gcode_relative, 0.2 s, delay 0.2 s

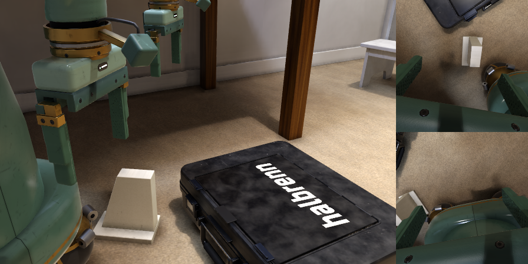R 349 7 439, 0 0 -100, 0 -100 0, 110. L 275 410 441, 0 0 -100, 0 -100 0, 110. Camera 592 -325 647, -28 86 -43, 95 31 0

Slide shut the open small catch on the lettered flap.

T2 G91 G1 X5.3 Y-6.7 Z-2.0 A0.0 B0.0 C1.5 S110.0
